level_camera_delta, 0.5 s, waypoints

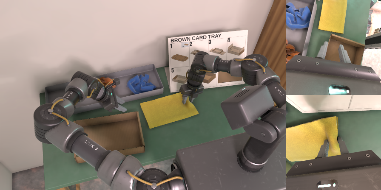R 213 1187 870, -12 99 -4, 94 12 32, 31. L -116 1045 743, 55 82 15, 26 0 -96, 36. Base. Camera 1203, -2 79 61, 100 2 0

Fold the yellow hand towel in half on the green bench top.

R495502499498500505490 L501500500 B500500500
